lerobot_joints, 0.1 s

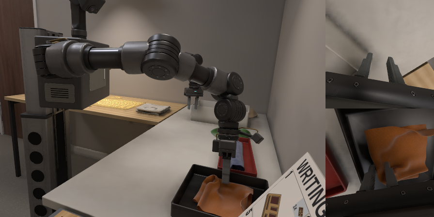R joints 97 18 -128 54 -73 15 142, 653 -360 818, -1 -24 -97, -26 -93 24, 22. L joints 106 35 -120 76 -74 18 55, 603 370 881, -1 0 -100, -96 -27 1, 34. Torso joints 654. Base. Camera 475 -973 1161, -4 98 -22, 100 5 5
{"right_j1.pos": 97.4, "right_j2.pos": 17.9, "right_j3.pos": -128.0, "right_j4.pos": 54.2, "right_j5.pos": -73.5, "right_j6.pos": 15.2, "right_j7.pos": 142.0, "right_grip.pos": 20, "left_j1.pos": 106.3, "left_j2.pos": 35.1, "left_j3.pos": -119.9, "left_j4.pos": 75.5, "left_j5.pos": -73.7, "left_j6.pos": 18.2, "left_j7.pos": 55.2, "left_grip.pos": 31, "t1.pos": 654.5, "forward.pos": 0.0, "left.pos": 0.0, "turn_left.pos": 0.0}

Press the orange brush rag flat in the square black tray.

{"right_j1.pos": 97.8, "right_j2.pos": 18.4, "right_j3.pos": -127.1, "right_j4.pos": 55.2, "right_j5.pos": -73.0, "right_j6.pos": 15.3, "right_j7.pos": 141.6, "right_grip.pos": 20, "left_j1.pos": 106.3, "left_j2.pos": 35.1, "left_j3.pos": -119.9, "left_j4.pos": 75.6, "left_j5.pos": -73.8, "left_j6.pos": 18.2, "left_j7.pos": 55.2, "left_grip.pos": 31, "t1.pos": 654.5, "forward.pos": 0.0, "left.pos": 0.0, "turn_left.pos": 0.0}
